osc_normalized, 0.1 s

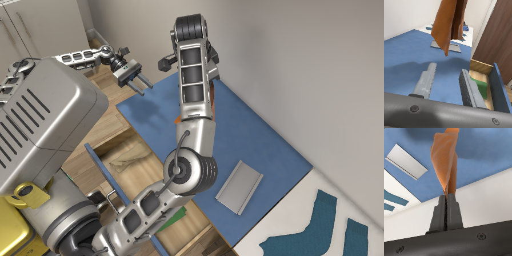R 529 -101 1227, 32 -12 -94, 35 94 0, 2. L 519 150 982, 8 -98 -18, -100 -8 0, 39. Base. Camera 96 -360 1789, 45 28 -85, 67 -73 11

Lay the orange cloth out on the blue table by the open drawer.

[0.000, 0.000, 0.000, 0.000, 0.000, 0.000, 0.96, -0.009, -0.031, 0.003, 0.000, 0.000, 0.000, 0.30, 0.000, 0.000, 0.000]
